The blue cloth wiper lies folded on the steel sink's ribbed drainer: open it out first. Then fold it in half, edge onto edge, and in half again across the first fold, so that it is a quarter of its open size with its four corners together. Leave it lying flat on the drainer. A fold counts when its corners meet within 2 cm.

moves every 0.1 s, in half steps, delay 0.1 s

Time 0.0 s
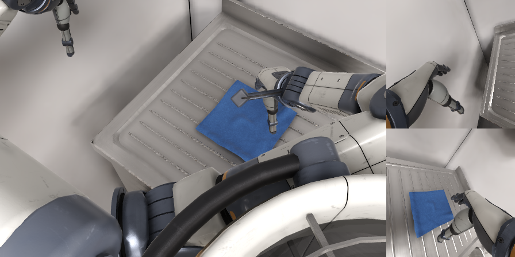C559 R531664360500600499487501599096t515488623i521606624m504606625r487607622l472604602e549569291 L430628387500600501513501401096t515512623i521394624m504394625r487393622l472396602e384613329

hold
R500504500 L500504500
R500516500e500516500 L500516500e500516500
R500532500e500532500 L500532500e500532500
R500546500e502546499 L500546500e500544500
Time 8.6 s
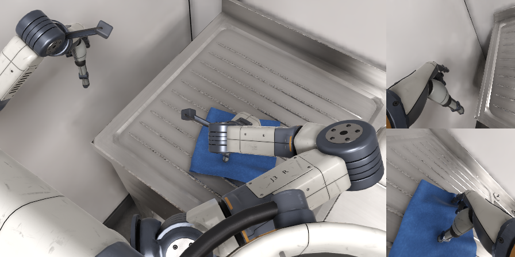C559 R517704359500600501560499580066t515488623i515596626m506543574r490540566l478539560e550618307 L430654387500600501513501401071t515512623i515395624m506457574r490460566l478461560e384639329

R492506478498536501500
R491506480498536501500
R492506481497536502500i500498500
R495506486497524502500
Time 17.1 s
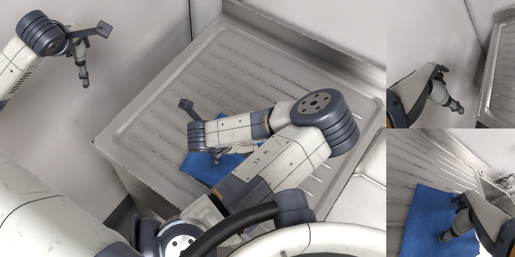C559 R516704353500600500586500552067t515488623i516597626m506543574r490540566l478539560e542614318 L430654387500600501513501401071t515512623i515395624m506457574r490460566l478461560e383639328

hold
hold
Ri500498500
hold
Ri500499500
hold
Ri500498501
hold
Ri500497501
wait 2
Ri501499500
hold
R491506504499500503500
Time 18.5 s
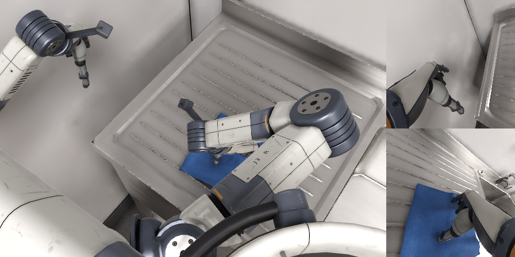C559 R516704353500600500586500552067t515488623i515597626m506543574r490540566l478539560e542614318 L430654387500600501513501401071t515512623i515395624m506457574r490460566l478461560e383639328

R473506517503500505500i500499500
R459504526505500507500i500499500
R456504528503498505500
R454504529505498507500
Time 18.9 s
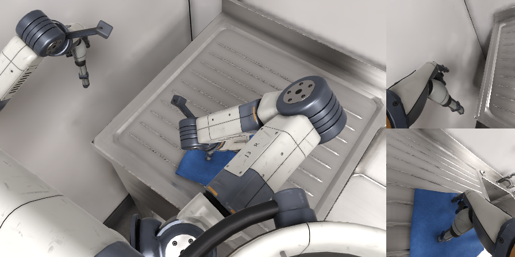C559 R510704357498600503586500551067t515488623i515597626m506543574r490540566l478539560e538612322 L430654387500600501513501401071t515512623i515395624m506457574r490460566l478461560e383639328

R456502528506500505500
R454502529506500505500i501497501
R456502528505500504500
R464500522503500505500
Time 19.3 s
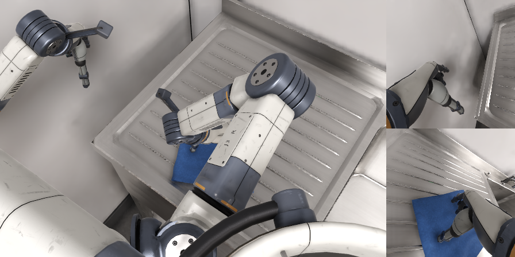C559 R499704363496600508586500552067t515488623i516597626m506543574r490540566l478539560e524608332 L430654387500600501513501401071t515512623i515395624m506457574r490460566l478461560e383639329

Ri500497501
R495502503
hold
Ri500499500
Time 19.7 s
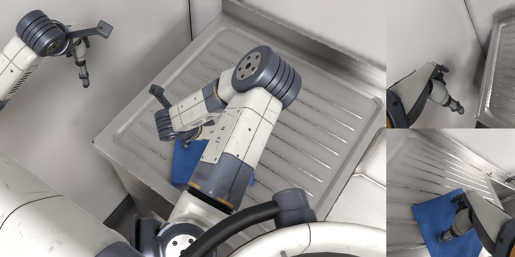C559 R497704365494599508586501552067t515488623i515596626m506543574r490540566l478539560e521607333 L430653387500600501513501401071t515512623i515395624m506457574r490460566l478461560e383639328

Re496496501
Ri500500499
hold
hold
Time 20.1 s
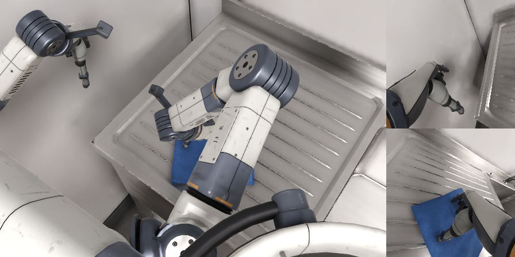C559 R497704365494599509586501552067t515488623i515596626m506543574r490540566l478539560e520606334 L430654387500600501513501401071t515512623i515395624m506457574r490460566l478461560e383639329

hold
Ri500499501
Ri500498501
Ri500497501
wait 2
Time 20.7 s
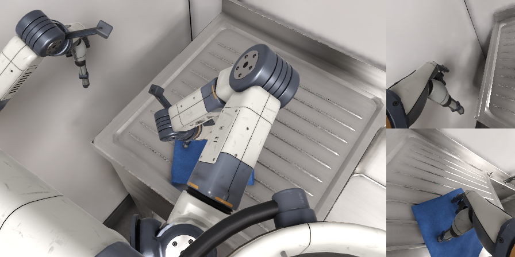C559 R497704365494599509586500552066t515488623i516595626m506543574r490540566l478539560e521606334 L430654387500600501513501401071t515512623i515395624m506457574r490460566l478461560e384639329

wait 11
Ri501497501
hold
hold
Ri500498500
Ri500499500
hold
hold
hold
Ri499500500
hold
hold
hold
hold
hold
R505480494500484500500t500517502i500489501e530496480
R509460489499466498500t500518502i500490500e555484460
R514450485501460497500t500516501i500492499
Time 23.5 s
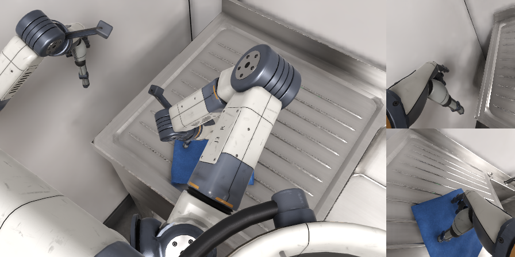C559 R497701364494599508581500558056t515496624i515590627m506543574r490540566l478539560e526605329 L430654387500600500513500401071t515512623i515395624m506457574r490460566l478461560e384639329

R516454481501460497500t500511500i500496499
R521466474501462497500t500511500i500492499
R529474468501460497500t500512500i500489500
R534482462501460497500t500510500i500489500e562494414
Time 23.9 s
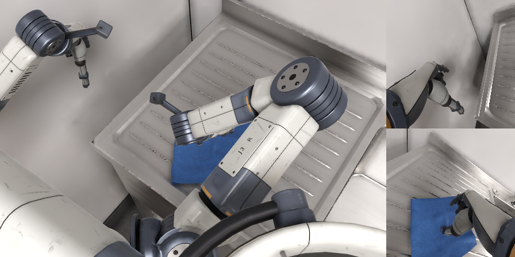C559 R501693360494600506563499578038t515510625i515583626m506543574r490540566l478539560e536601320 L430654387500600501513500401071t515512623i515395624m506457574r490460566l478461559e383639329

R536488461499460496500t500509500i500489500e551490412 L505502497500504500500
R532492461499460496500t500509500i500494500e537484413 L530516484500518500500e492498496
R531494464499462498500t500501500 L559534466500534500500e487492499
R531496464499466498500t501507498i501490498r500500499l501500499e508466434 L574542459500544500500e493504497
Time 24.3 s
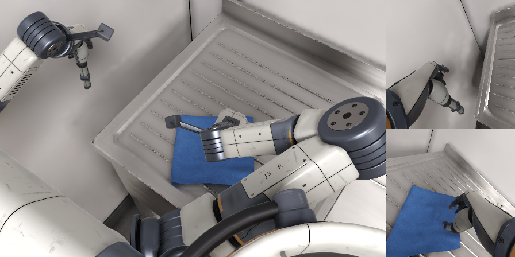C559 R509690351494600504533498594018t515523625i515570626m506543574r490540566l478539560e548596297 L434656385500600501503501400071t515512623i515395624m506457574r490460566l478461559e382638328

R523498477499482498500t500503500i500498500r500501500e503480459 L571542458500544500500e508518497
R510500490499494498500t500509498i500492498m500500499r500500499 L548528471499530498500
Rt499500501i499503501m500500501r500500501 L519512489
R500500500
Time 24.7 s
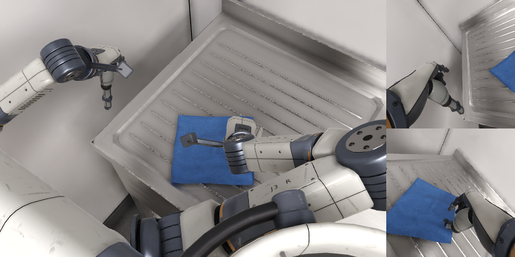C559 R512689347494600503521498598010t515529624i516564625m506543573r490540565l479539559e548594292 L447663378500600500478500402071t515512623i515395624m506457574r490460566l478461559e383641328

Rm500500501 L498500501500500500500
Rt500499500
hold
Re509514492 L500498500
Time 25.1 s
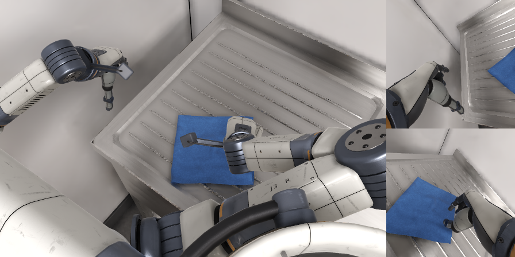C559 R512689347494600503521498598014t515526625i515567626m506543574r490540566l479539559e548594292 L447663378500600500478500403071t515512623i515395624m506457574r490460566l478461559e383641328

Re521530478
Re522538472
Re519536475
R500500500e517534479
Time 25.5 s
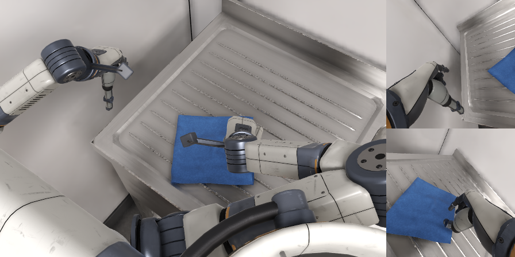C559 R512689347494600503521498598014t515526624i515567626m506543574r490540566l479539559e551599288 L447663378500600500478500403071t515512623i515395624m506457574r490460566l478461559e383641328

Re515534480
Re514534481 L500502500
Re510530483
Re507528485
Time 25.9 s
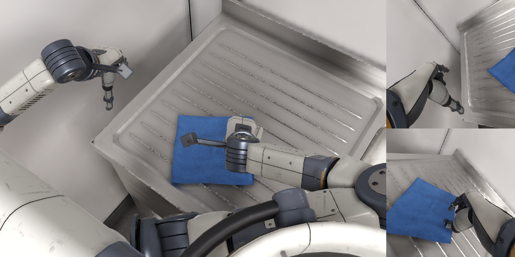C559 R512689347494600503521498598014t515526624i515567626m506543574r490540566l479539559e555606283 L447663378500600500478500403071t515512623i515395624m506457574r490460566l478461559e383641328

Re505524489
Re506524488
Re505524489
Re503522491
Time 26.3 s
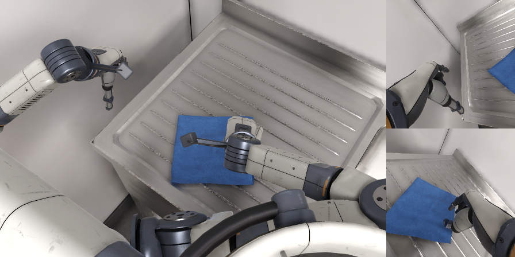C559 R512689347494600503521498598014t515526624i515567626m506543574r490540566l479539559e556612280 L447663378500600500478500403071t515512623i515395624m506457574r490460566l478461559e383641328

hold
Re503518491
R500500500
R499498503502500499500e503520493
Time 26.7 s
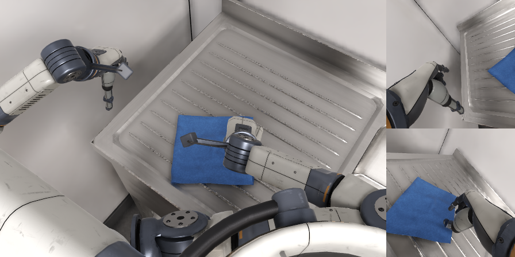C559 R512689347494600503521498598014t515526624i515567626m506543574r490540566l479539559e557616278 L447663378500600500478500403071t515512623i515395624m506457574r490460566l478461559e383641328

R500500500e501520494
Re501516494
Re501516494
R503500501 L502502499
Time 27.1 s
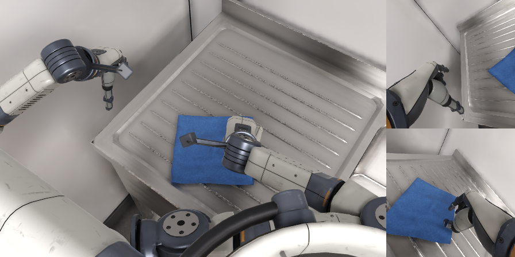C559 R512689347494600504522498598014t515526624i515567626m506543574r490540566l479539559e558619277 L447663378500600500478500403071t515512623i515395624m506457574r490460566l478461559e383641328

R525500497499488498500e501498466 L528516488500514500500
R550500492498474497500e497482439 L559534474500532500500
R565496489499466498500 L579544463498542501500
R569496487501464497500 L579546463498542501500
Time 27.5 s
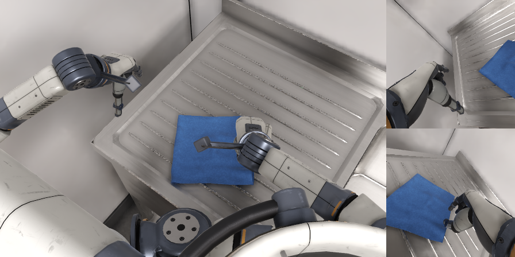C559 R521689346495600501506499600014t515526624i515567626m506543574r490540566l479539559e557617267 L457669373500600500459500409071t515512623i515395624m506457574r490460566l478461559e387644328

R563496486501466497500e487466460 L574544466500540500500
R557496480501470497500e488472469 L569538469500536500500
R549496476501472497500e490480471 L564534470500534500500
R548498467499472496500e489498464 L564538470499534498500e530502501
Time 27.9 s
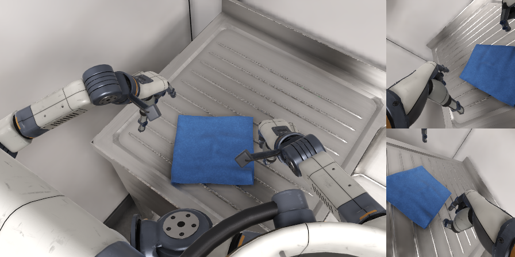C559 R532688343496600501485498599014t515526624i515567626m506543574r490540566l479539559e555612261 L471677367499600500438499422071t515512623i515395624m506457574r490460566l478461559e393647328

R543498460499470496500e489518456 L566540469499536498500e526486506
R541496454499466496500 L572542470502538499500e533472509
R541498450498464497500 L575550468500542500500e543470507
R541498447498464497500 L571560473499542498500e552484501
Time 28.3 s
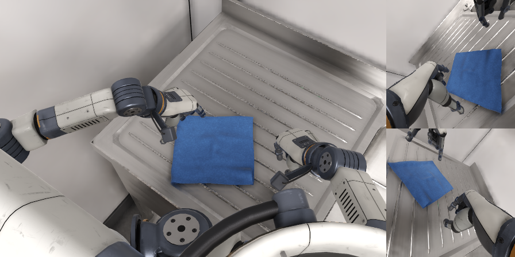C559 R542687334498600500463499593014t515526624i515567626m506543574r490540566l479539559e552614252 L486686360499600500418499442071t515512623i515395624m506457574r490460566l478461559e400645329

R541498447499464498500 L564566480499540498500
R532498458499470498500 L547556487499534498500
R523498470499480498500 L533542492501524497500
R513500484499490498500 L517524496502512499500
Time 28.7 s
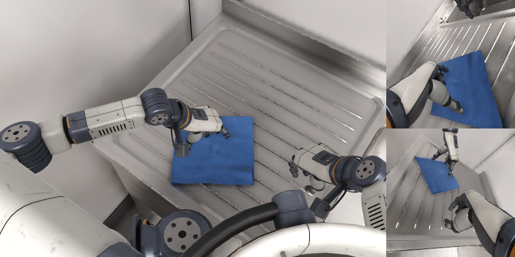C559 R549687324499600500442500582014t515526624i515567626m506543574r490540566l479539559e550619245 L499699356499600499406498467071t515512623i515395624m506457574r490460566l478461559e412645327

R504500495499496498500
hold
hold
hold
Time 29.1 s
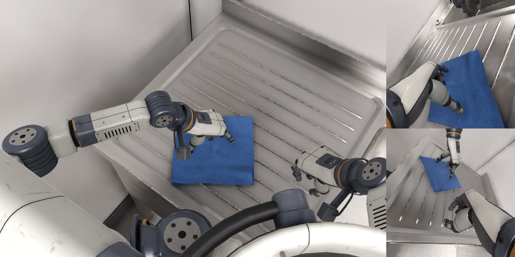C559 R551687323500600500440500580014t515526624i515567626m506543574r490540566l479539559e550620245 L500701356499600500405499470071t515512623i515395624m506457574r490460566l478461559e415647326

L500500500
L500504500
L500508500
L500510500
L500510500
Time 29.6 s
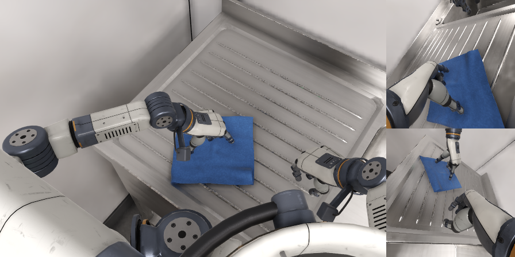C559 R550687323500600500440500580014t515526624i515567626m506543574r490540566l479539559e550620245 L500702356499600500405499470071t515512623i515395624m506457574r490460566l478461559e415648326

L500510500
L501510502
L501510502
L502510499499502498500
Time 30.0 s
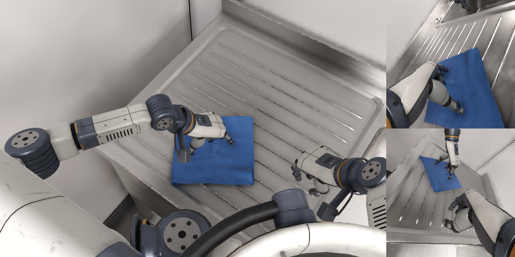C559 R550687323500600500440500580014t515526624i515567626m506543574r490540566l479539559e550620245 L500704356499600500405499470071t515512623i515395624m506457574r490460566l478461559e415649325

L500500500500500500500
hold
hold
hold
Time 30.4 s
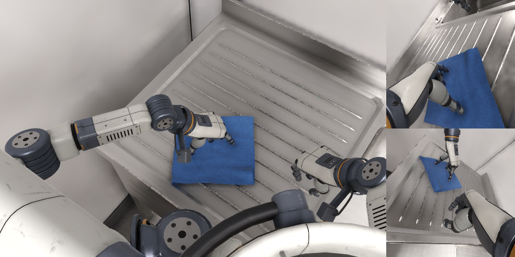C559 R550687323500600500440500580014t515526624i515567626m506543574r490540566l479539559e550620245 L500704356499600500405499470072t515513623i515394624m506457574r490460566l478461559e415649325

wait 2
L500500500498502501500
L493502505498508501500
L485502510498516501500
L480504514500522500500
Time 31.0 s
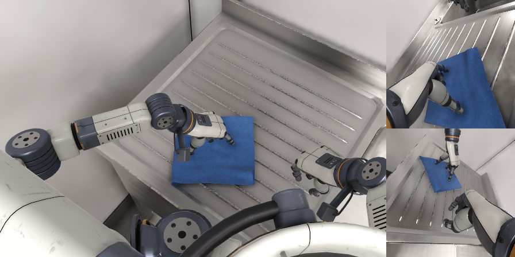C559 R550687323500600500440500580014t515526624i515567626m506543574r490540566l479539559e550620245 L500704357499600499404499472072t515513623i515394624m506457574r490460566l478461559e416649325

L481504515500522500500
L481504515500522500500
L480504514500520500500i500503501
L479504515498520501500
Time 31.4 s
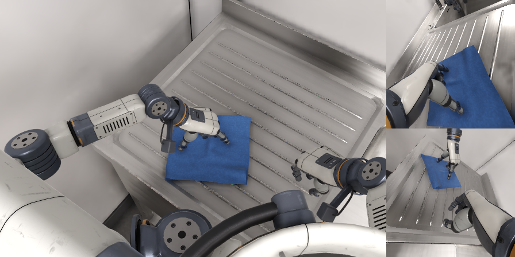C559 R550687323500600500440500580014t515526624i515567626m506543574r490540566l479539559e550620245 L495704360499600500400499490073t515513623i515393623m506457574r490460566l478461559e415649325

L480504516498522501500
L481504515500522500500
L481504515501520502500
L485504510501514502500i500503500
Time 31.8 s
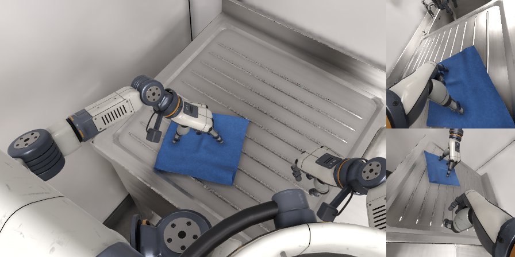C559 R550687323500600500440500580014t515526624i515567626m506543574r490540566l479539559e550620245 L491704363500600499400500506072t515513623i515394623m506457574r490460566l478461559e419648324

L495504503t500499500
Li500504501
Li500504501
Li500506502
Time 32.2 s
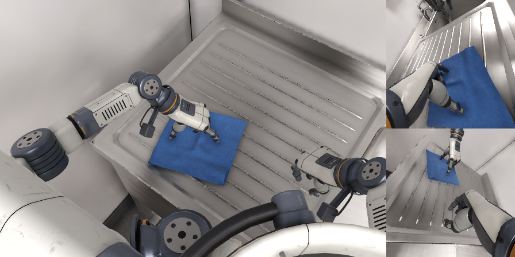C559 R550687323500600500440500580014t515526624i515567626m506543574r490540566l479539559e550620245 L490704364499600500401499511072t515513623i515395623m506457574r490460566l478461559e420647324

Lt499498501i500508503
Li500509503
Li501509503
Li501509502
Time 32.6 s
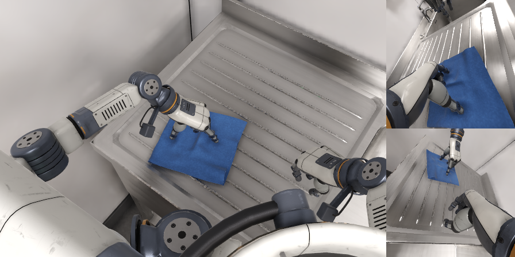C559 R550687323500600500440500580014t515526624i515567626m506543574r490540566l479539559e550620245 L490704364500600500401500511069t515512623i515399625m506457574r490460566l478461559e420647324

hold
Li501506501
Lt501500500i501504501
Lt501501500
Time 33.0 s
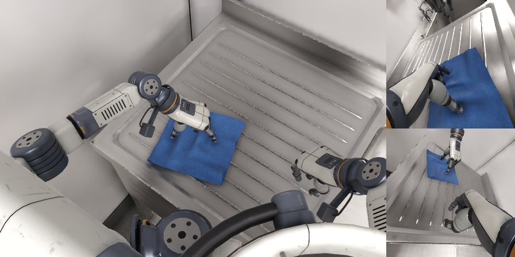C559 R550687323500600500440500580014t515526624i515567626m506543574r490540566l479539559e550620245 L490704364500600500401500511067t515511623i515402626m506457574r490460566l478461559e419647324

hold
Li500503501
L497504499t500496501i500506501
L497486499499504503500t500487501i500512500
L499462498499506503500i500510499e497468514
L506450488500508500500t500487500i500506498e487462516
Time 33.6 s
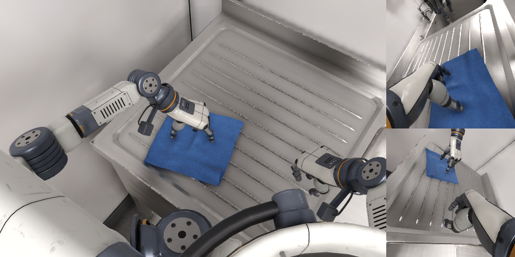C559 R550687323500600500440500580014t515526624i515567626m506543574r490540566l479539559e550620245 L490702364500600499401500513055t515504624i515411627m506457574r490460566l478461559e419647325

L509456474500508500500t500488500i500508499e483474514
L513472459500508500500t500486500i500512500
L518486451500510500500t500487500i500513500
L521494446499510498500t500489500i500505500
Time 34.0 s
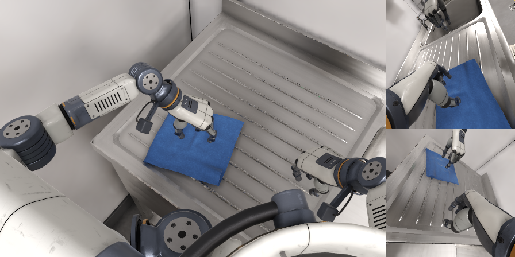C559 R550687323500600500440500580014t515526624i515567626m506543574r490540566l479539559e550620245 L493693356500600500402500520031t515487624i515424625m506457574r490460566l478461559e415642328

L520498445499508498500t500491500i500505500
L519500446500508500500t500491499i501512498m500500499r500500499l501500499
L520500448500510500500t499500500i500503500m500500501l501500500
L518508449499510498500t500495499i500506499m500499500e504504499
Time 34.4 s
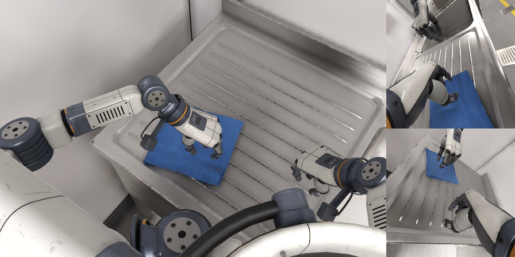C559 R550687323500600500440500580014t515526624i515567626m506543574r490540566l479539559e550620245 L497693346500600500403500525018t515477624i516432625m506457573r490460566l479461559e414643328

L516518453499508498500t501483496i501514496m500500498r500500498l500499498
L510522469499506498500t501497500i500502500m500499500r501500500l500499500
L506522484500506500500t500504501i499493501m500500501r500500501l500500501
L503516493
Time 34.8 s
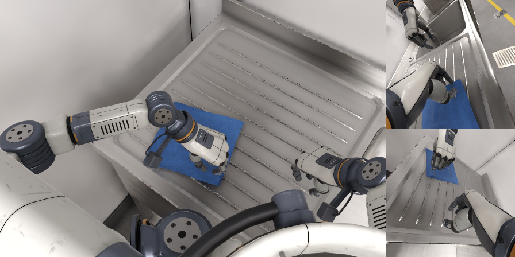C559 R550687323500600500440500580014t515526624i515567626m506543574r490540566l479539559e550620245 L500697337501600499405501531006t516469623i516439623m506456573r490460565l479460558e414645327

Li499493501
hold
hold
L495514506499500498500
L492528510
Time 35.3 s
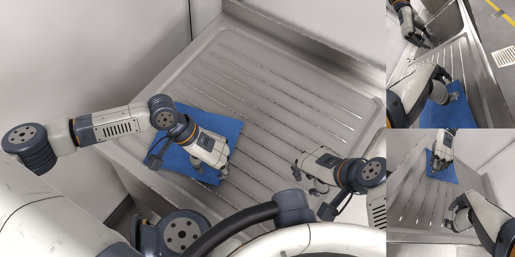C559 R550687323500600500440500580014t515526624i515567626m506543574r490540566l479539559e550620245 L500698337501600500405501532020t515478624i515429625m506456574r490460566l479461560e415646326

L496522508
hold
hold
hold
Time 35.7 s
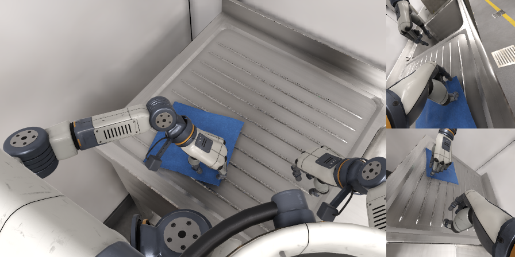C559 R551687323500600500440500580014t515526624i515567626m506543574r490540566l479539559e550620245 L499702338502600499405502532020t515478624i515429625m506456574r490460566l479461560e415648325

hold
L500504500
L500508500
L500510500
L500510500
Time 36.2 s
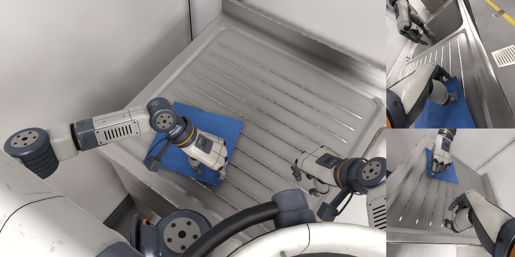C559 R550687323500600500440500580014t515526624i515567626m506543574r490540566l479539559e550620245 L499703338502600499405502532020t515478624i515429625m506456574r490460566l479461560e415649325

L500512500
L498500501
hold
hold
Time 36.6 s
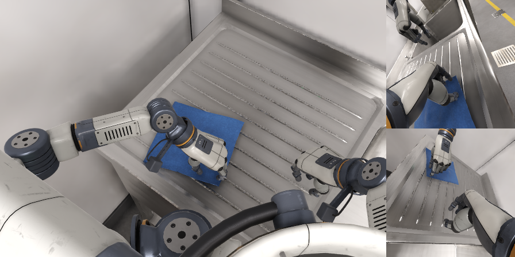C559 R551687323500600500440500580014t515526624i515567626m506543574r490540566l479539559e550620245 L499703338501600499405501532020t515478624i515429625m506456574r490460566l479461560e415649325

hold
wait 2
Lt500495500i500504500
L500498500501498497500
Li500504500
